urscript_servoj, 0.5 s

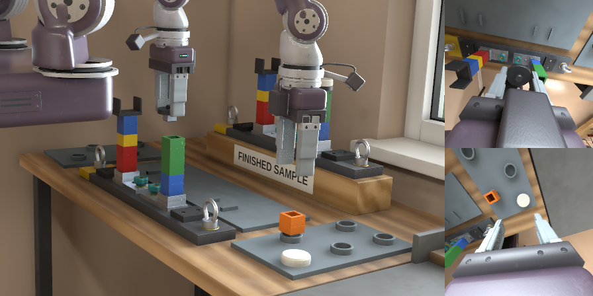R joints 35 22 30 104 1 24 -21, 347 -384 172, 0 1 -100, -26 -97 -1, 64. L joints -37 13 37 102 -1 29 37, 332 -17 202, 0 1 -100, -3 -100 -1, 49. Torso joints 769. Base. Camera -398 -1257 448, 56 80 -22, 83 -56 4
servoj([0.6026, 0.3901, 0.5157, 1.8210, 0.0223, 0.4239, -0.3650]) # right
rq_move(82) # right
servoj([-0.6519, 0.2196, 0.6388, 1.7731, -0.0154, 0.5117, 0.6374]) # left
rq_move(121) # left
set_torso([0.769])
set_base([0.000, 0.000, 0.0000])

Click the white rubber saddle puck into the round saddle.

servoj([0.6383, 0.6944, 0.6025, 1.6259, -0.0016, 0.2212, -0.3700]) # right
servoj([-0.8382, 0.2994, 0.6131, 1.6862, 0.0022, 0.5451, 0.8171]) # left
rq_move(148) # left
set_base([0.000, 0.000, -0.0004])
